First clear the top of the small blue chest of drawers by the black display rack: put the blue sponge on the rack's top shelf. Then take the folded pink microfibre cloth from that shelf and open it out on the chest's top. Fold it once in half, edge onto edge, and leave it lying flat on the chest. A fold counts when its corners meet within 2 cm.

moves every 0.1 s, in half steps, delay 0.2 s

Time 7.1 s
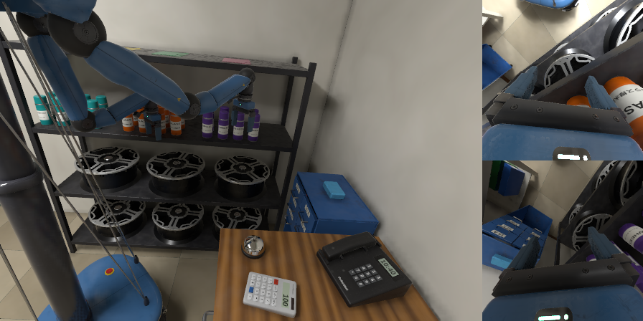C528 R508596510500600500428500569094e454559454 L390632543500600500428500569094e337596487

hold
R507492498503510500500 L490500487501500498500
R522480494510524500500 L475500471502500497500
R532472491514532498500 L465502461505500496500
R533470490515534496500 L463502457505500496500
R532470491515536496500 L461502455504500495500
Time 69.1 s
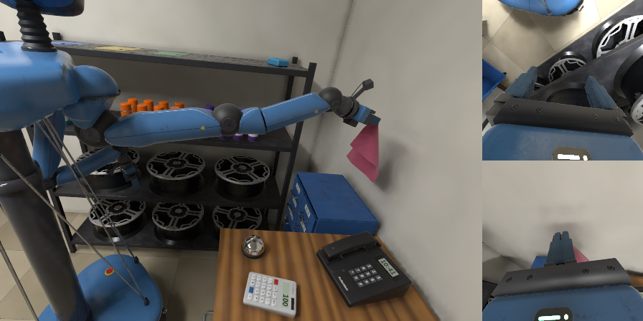C528 R623556443590531530531500405003e493556414 L365696515510599510428500569094e304652453

R500540500e500544500 L498540499e498540499
R500540500e500544500 L498540499e498540499
R500538500e500540500 L500540500e500540500
R500536500e500538500 L500538500e500540500
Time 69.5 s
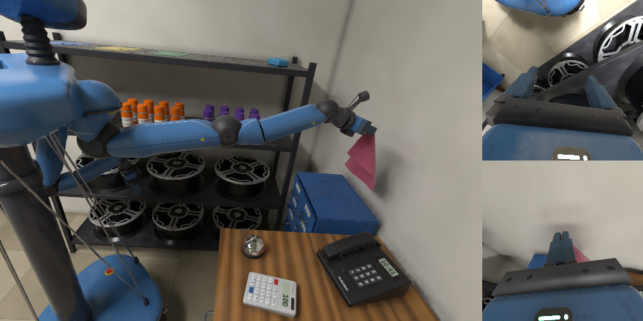C528 R623564443590531530531500405003e493565414 L365705515510599510428500569094e304660453

R500536500e500536500 L500538500e500540500
R500538500e500538500 L500538500e500540500
R500536500e500540500 L500538500e500540500
R500538500e500540500 L500538500e500540500
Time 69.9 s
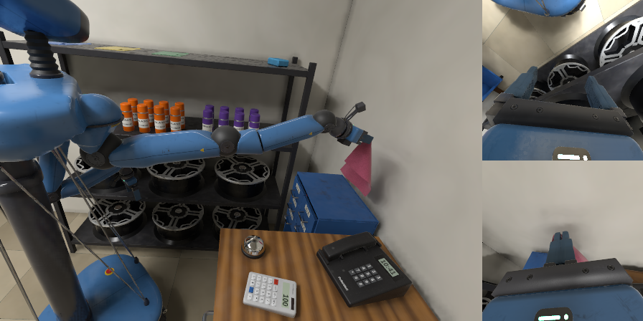C528 R623573443590531530531500405003e493573414 L365714515510599510428500569094e304669453

R500538500e500538500 L500536500e500540500
R500538500e500540500 L500538500e500540500
R498536499e500538500 L500538500e500540500
R498532499e497528500 L500534500e500540500
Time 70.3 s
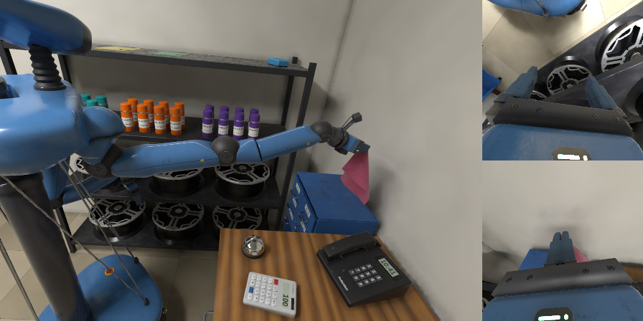C528 R623581443590531530531500405003e493582414 L365722515510599510428500569094e304678453

R500524500e497510500 L500526500e502540501
R500518500e497508500 L498518499e502528501
R497512500e499510502 L497512500e500514500
R500506500
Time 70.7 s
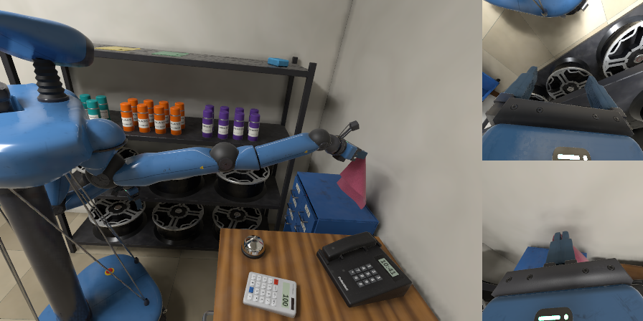C528 R623589443590531530531500405003e493588414 L365729515510599510428500569094e304688454

R500502500 L500504500
hold
hold
hold
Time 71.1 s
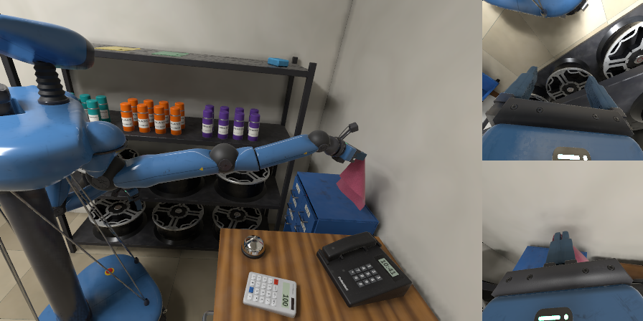C528 R623589443590531530531500405003e493589414 L365730515510599510428500569094e304688454

hold
hold
hold
hold
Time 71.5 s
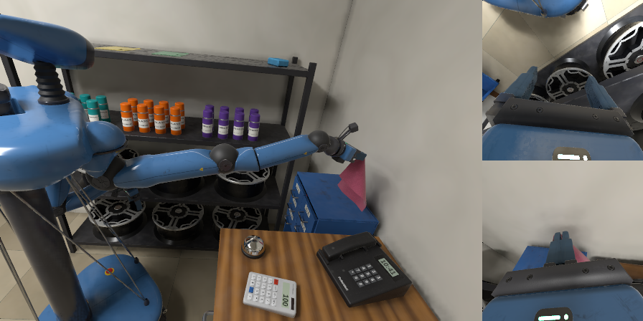C528 R623589443590531530531500405003e493589414 L365730515510599510428500569094e304688454

hold
hold
hold
hold
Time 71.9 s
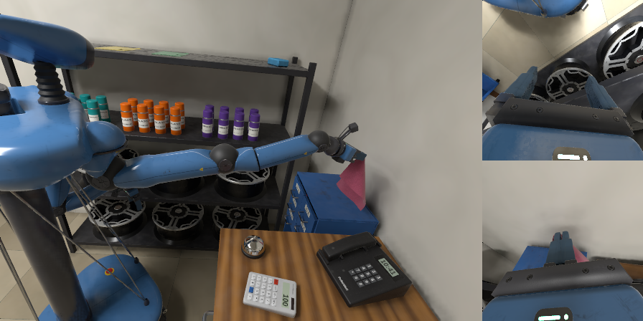C528 R623589443590531530531500405003e493589414 L365730515510599510428500569094e304688454

hold
hold
hold
hold
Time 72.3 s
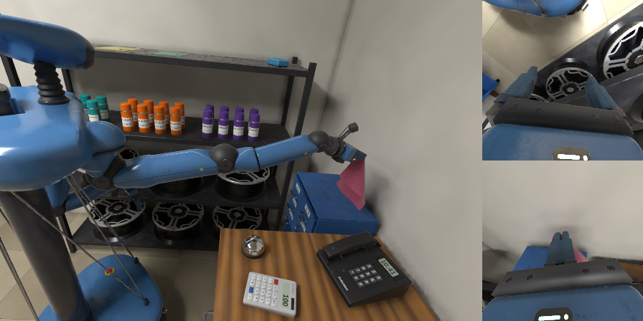C528 R623589443590531530531500405003e493589414 L365730515510599510428500569094e304688454

hold
hold
hold
hold
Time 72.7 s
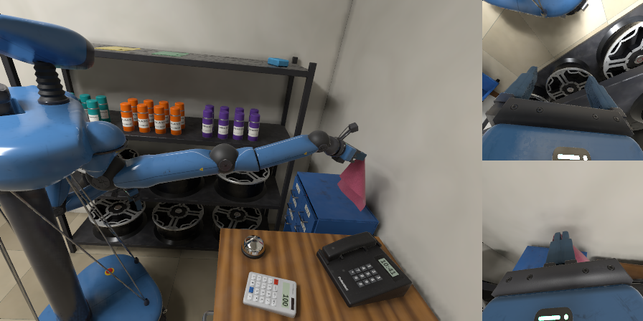C528 R623589443590531530531500405003e493589414 L365730515510599510428500569094e304688454

hold
hold
hold
hold
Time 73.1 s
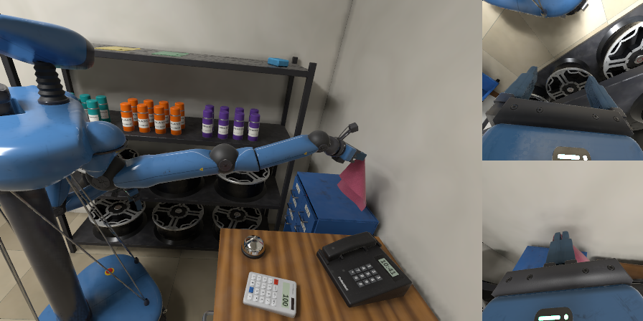C528 R623589443590531530531500405003e493589414 L365730515510599510428500569094e304688454

hold
hold
hold
hold
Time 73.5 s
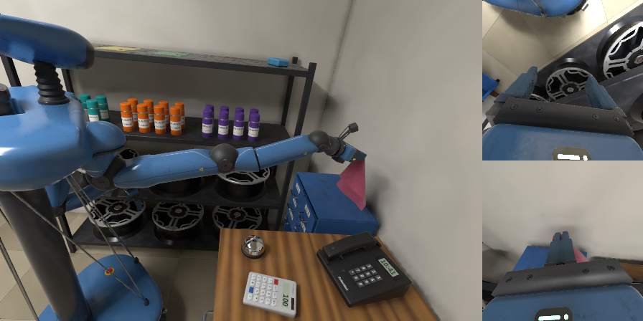C528 R623589443590531530531500405003e493589414 L365730515510599510428500569094e304688454

hold
hold
hold
hold
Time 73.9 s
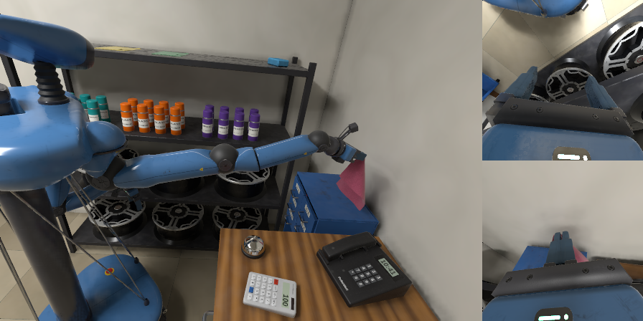C528 R623589443590531530531500405003e493589414 L365730515510599510428500569094e304688454

hold
hold
hold
R495524524501498498500
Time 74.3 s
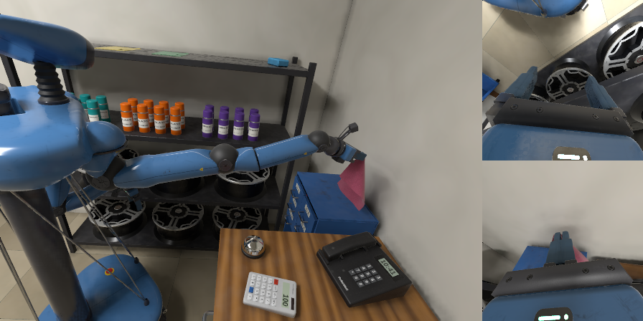C528 R623589443590531530531500405003e493589414 L365730515510599510428500569094e304688454

R489548547501496498500
R488564559501494498500
R485558559502492497500
R479554557502492497500
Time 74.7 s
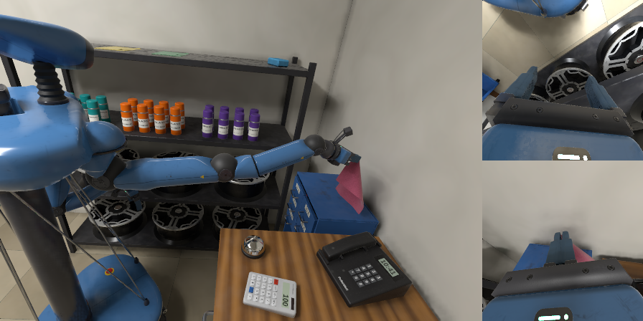C528 R621596450590530532533500406003e493599417 L365730515510599510428500569094e304688454

R476550555500492497500
R473552555500492497500
R473552552501494498500
R474552548500494500500
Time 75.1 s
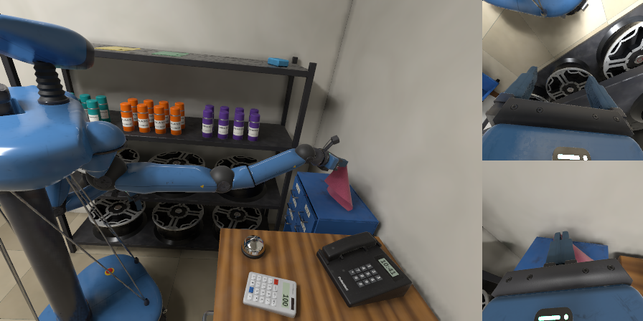C528 R617608462588528537539500408003e491614422 L365730515510599510428500569094e304688454

R471550541500494500500
R468548539500492500500
R469544534500494500500
R482526521
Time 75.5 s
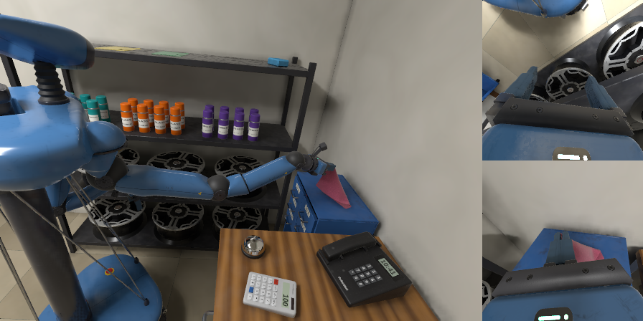C528 R611620473587528541543500410003e488626426 L365730515509599510428500569094e304688454

hold
hold
hold
hold
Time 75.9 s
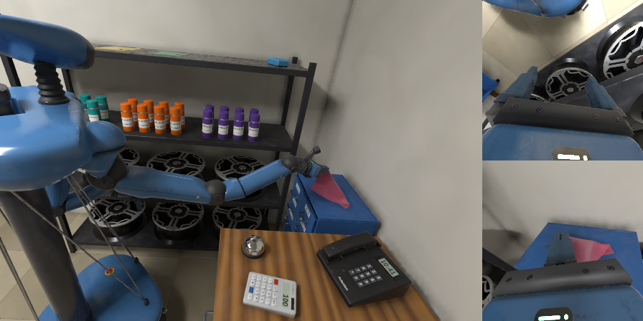C528 R608624477586528543545500411003e485633427 L365730515510599510428500569094e304688454

R500500500
hold
hold
R501498498
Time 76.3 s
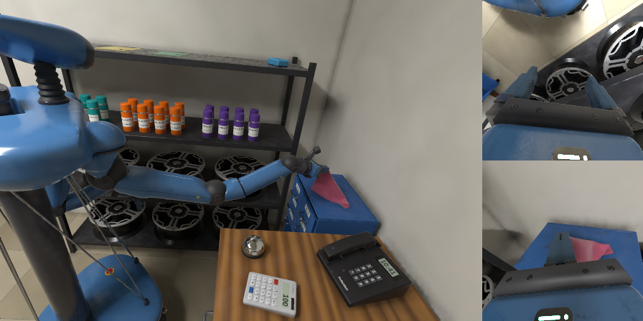C528 R608624476586528543545500411003e485633427 L365730515510599510428500569094e304688454

hold
R497500500500498500500
R482502504
R467502507500498500500
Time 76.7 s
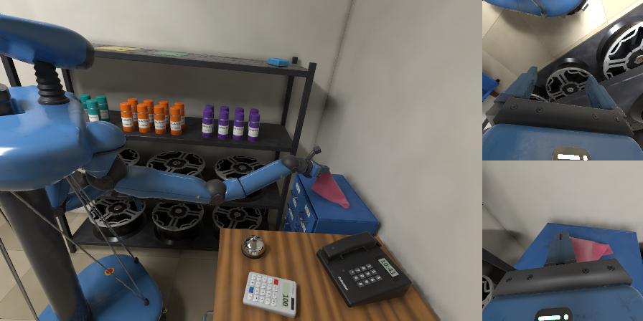C528 R608624476586528543545500411003e485633427 L365730515510599510428500569094e304688454

R460502510500496500500
R459502511500496500500
R459504511500496500500
R460504510500496500500
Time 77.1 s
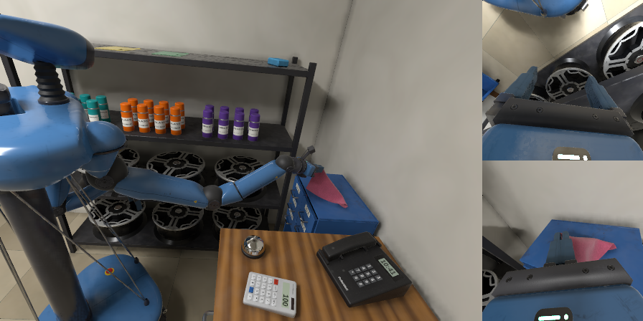C528 R600625478585528546547500412003e481642428 L365730515510599510428500569094e304688454

R462504511500496500500
R464502511
R478502506500498500500
R492500501
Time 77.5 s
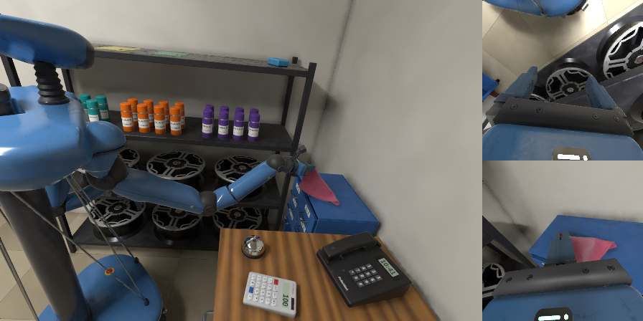C528 R592626480584528547549500413003e478647428 L365730515510599510428500569094e304688454

hold
hold
hold
hold
hold
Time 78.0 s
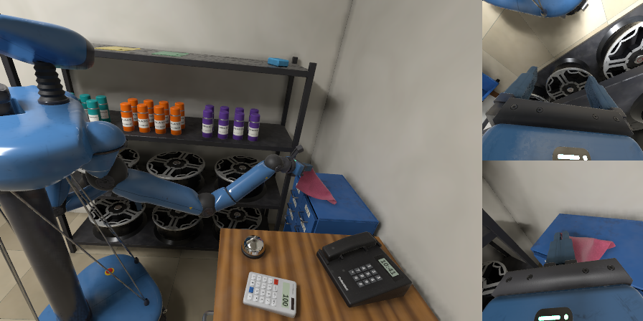C528 R590626481583528548550500413003e477650428 L365730515510599510428500569094e304688454

R496486502
R494474505
R492468507500498500500
R491468506
R492470504
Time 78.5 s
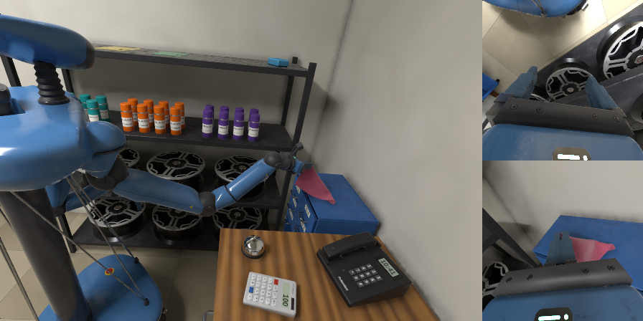C528 R590622482583528548550500413003e477649429 L365730515510599510428500569094e304688454

R492472504
R495482504
R499492502
hold
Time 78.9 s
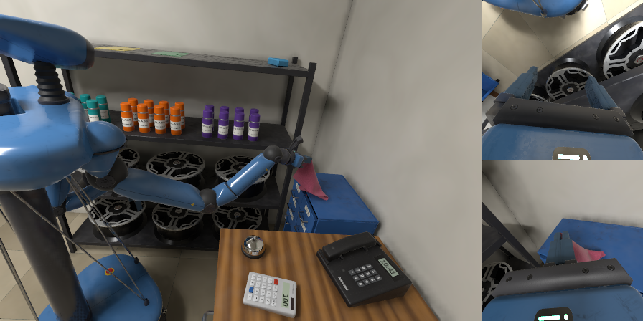C528 R588616483583528549551500414003e478646430 L365730515510599510428500569094e304688454

hold
hold
hold
hold
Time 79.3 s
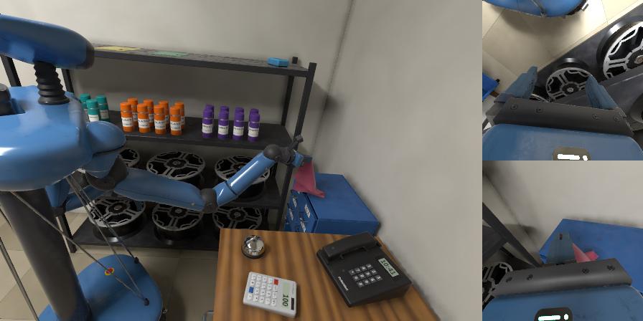C528 R588616483583528549551500414003e478646430 L365730515510599510428500569094e304688454

hold
R514466488
R526434475498502499500
R531424469498506499500
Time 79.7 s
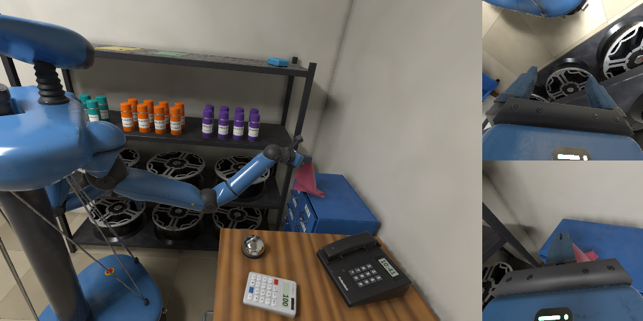C528 R588616482583528549551500414003e478646430 L365730515510599510428500569094e304688454

R531432466500506500500
R530440460500506500500
R529452452500508500500
R531464443500510500500
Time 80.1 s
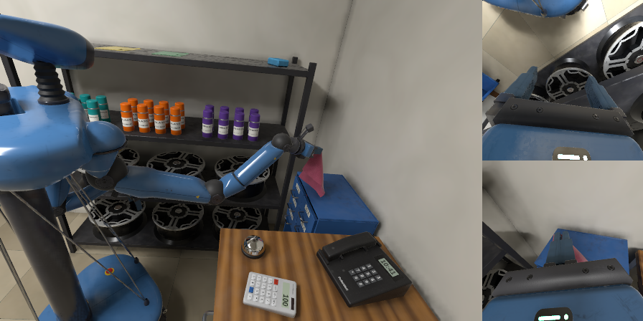C528 R596598474585528545547499412003e486631428 L365730515510599510428500569094e304688454

R531474436500510500500
R530482430500510500500
R530488427501512498500
R529490425500512500500
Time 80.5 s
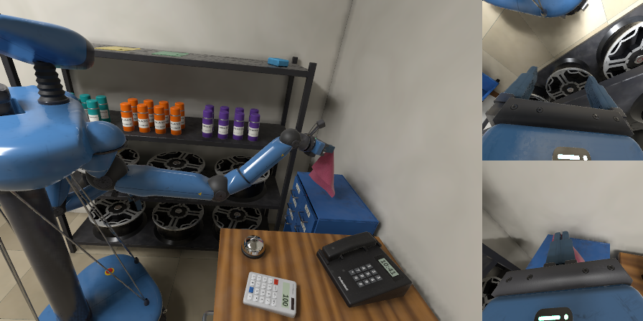C528 R602593462588528539541500409003e489626424 L365730515510599510428500569094e304688454

R529490425500512500500
R528490426500512500500
R529490425501512498500
R529490425501512498500
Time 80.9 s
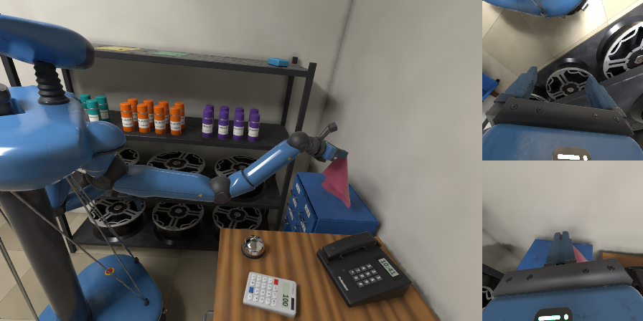C528 R608591446591528532533500406003e491622417 L365730515510599510428500569094e304688454

R527490430500510500500
R517494458500506500500
hold
R500500500500502500500
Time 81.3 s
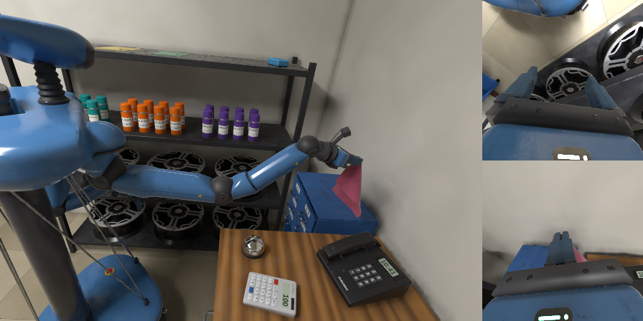C528 R614589430593527525526500403003e493617410 L365730515510599510428500569094e304688454

R499498502
hold
hold
hold
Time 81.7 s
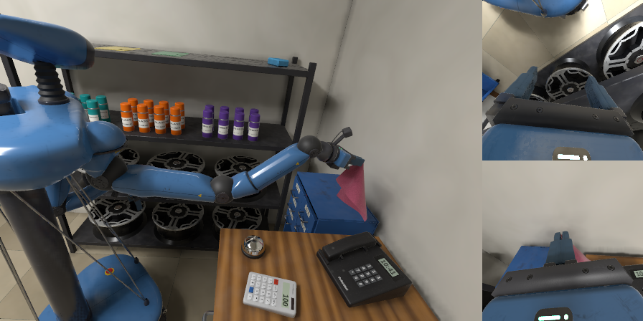C528 R614589430593527524525500403003e493616409 L365730515510599510428500569094e304688454

hold
hold
hold
hold
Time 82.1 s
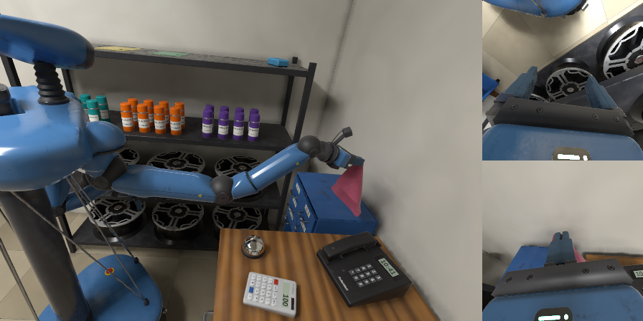C528 R614589430593527524525500403003e493616409 L365730515510599510428500569094e304688454

hold
hold
hold
hold
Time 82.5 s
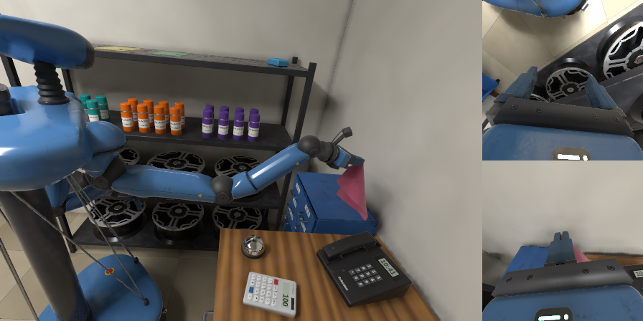C528 R614589430593527524525500403003e493616409 L365730515510599510428500569094e304688454

hold
hold
hold
hold
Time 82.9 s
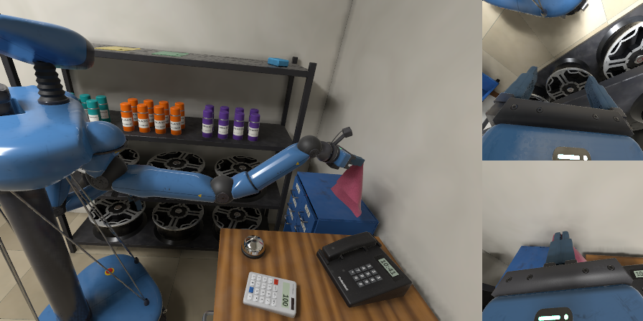C528 R614589430593527524525500403003e493616409 L365730515510599510428500569094e304688454

hold
hold
hold
hold
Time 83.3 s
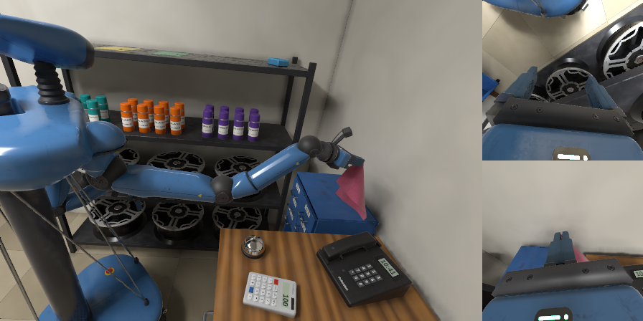C528 R614589430593527524525500403003e493616409 L365730515510599510428500569094e304688454

hold
hold
hold
hold
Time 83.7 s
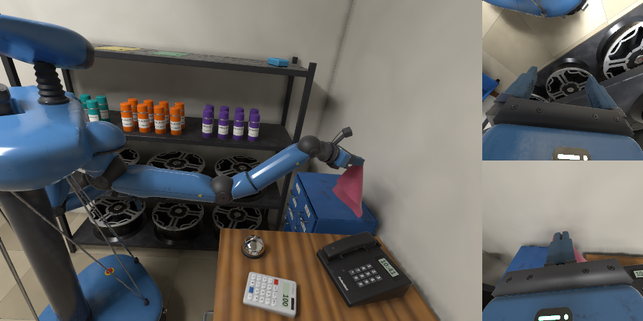C528 R614589430593527524525500403003e493616409 L365730515510599510428500569094e304688454

hold
hold
hold
hold
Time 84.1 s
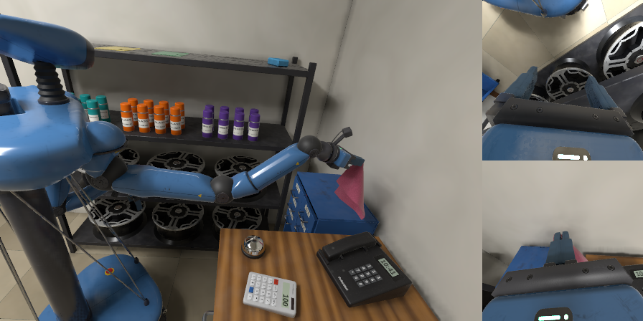C528 R614589430593527524525500403003e493616409 L365730515510599510428500569094e304688454

hold
hold
hold
hold
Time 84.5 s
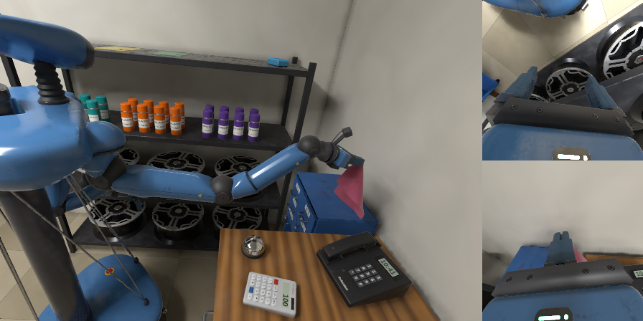C528 R614589430593527524525500403003e493616409 L365730515510599510428500569094e304688454

hold
R517516550500494500500
R536532602500486500500
R524536624500484500500
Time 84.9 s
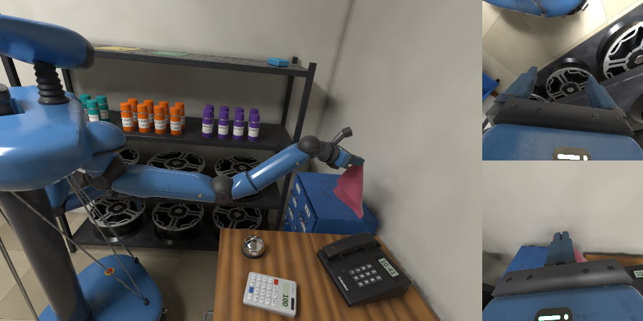C528 R615589431593527525526500403003e493616409 L365730515510599510428500569094e304688454

R499532614500486500500
R491558568500490500500
R496596512500498500500
R486610479
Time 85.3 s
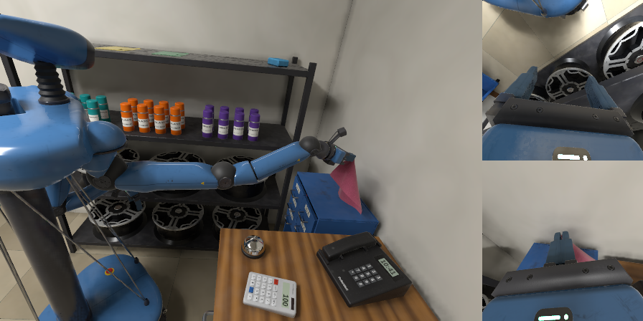C528 R619597456590527535536500407003e493608419 L365730515510599510428500569094e304688454

R462602474 L501498498
R445594476
R428588506500498500500
R415586546500492500500
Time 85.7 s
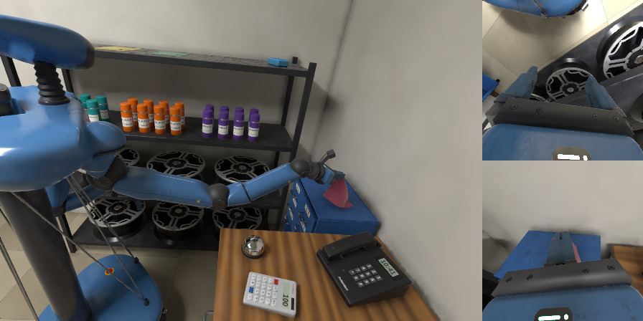C528 R611623451590528535536500407003e486637417 L365730515509599510428500569094e304688454

R434562588500486500500
R471526621500482500500
R492512630500482500500
R495522616500484500500
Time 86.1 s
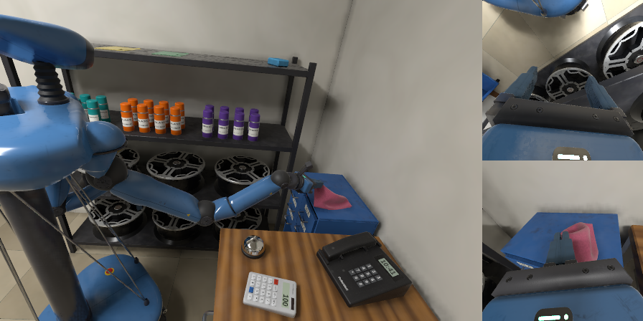C528 R599635468586527543544500410003e478651423 L365730515510599510428500569094e304688454

R495520576500490500500
R497508530
hold
hold
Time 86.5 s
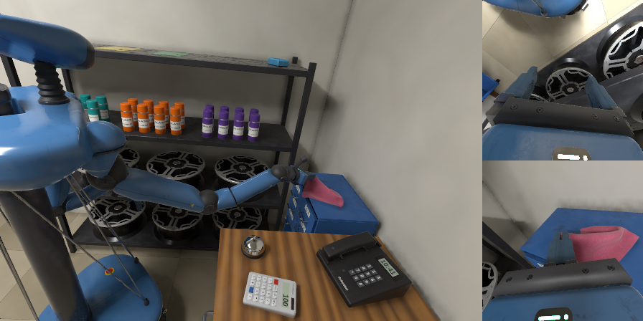C528 R598639485583527549551500414003e478646429 L365730515510599510428500569094e304688454

hold
hold
R491488506500498500500
R482476511500496500500
R479472514500496500500
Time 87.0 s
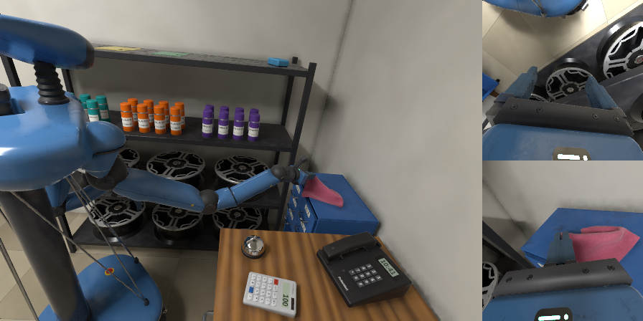C528 R598639485583528549551500414003e478647429 L365730515510599510428500569094e304688454

R479474514500496500500
R480474513500496500500
R482476511500496500500
R490484507
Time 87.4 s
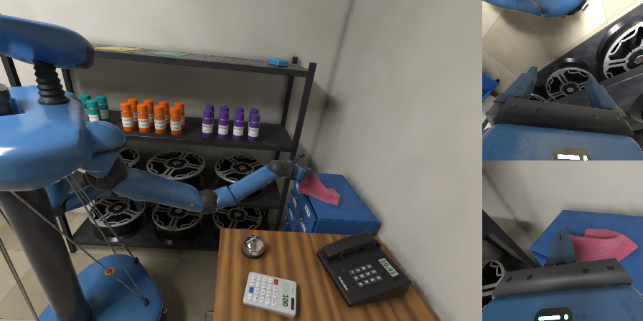C528 R594634488581528551553500415003e477647430 L365730515510599510428500569094e304688454

hold
hold
hold
hold
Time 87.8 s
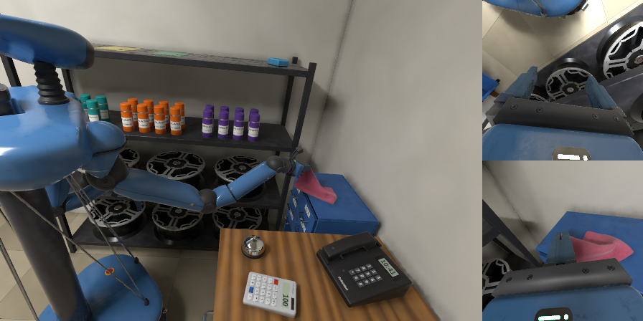C528 R592630490581528553555500416003e477647431 L365730515510599510428500569094e304688454

R499508512500498500500
R499520524499498502500
R500524530499496502500
R501524528499496502500
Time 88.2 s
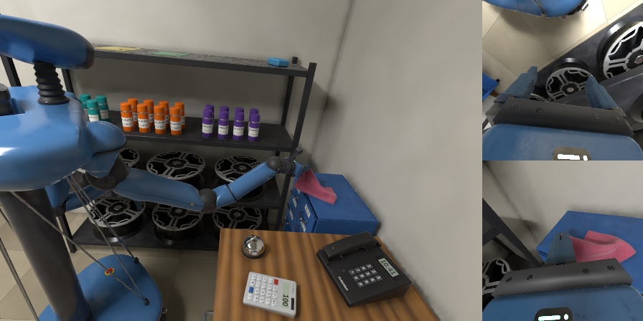C528 R592632491580528553555500417003e477647431 L365730515510599510428500569094e304688454

R502524524
R504526525499498502500
R505526524498496503500
R506526525
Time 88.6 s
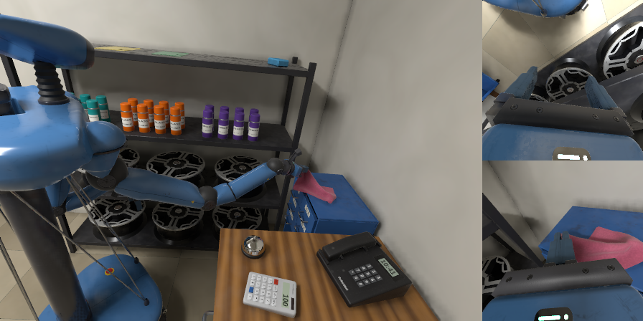C528 R592638498578530555557500418003e477645434 L365730515510599510428500569094e304688454

R508526523498498503500
R507526520498498503500
R504514511
hold
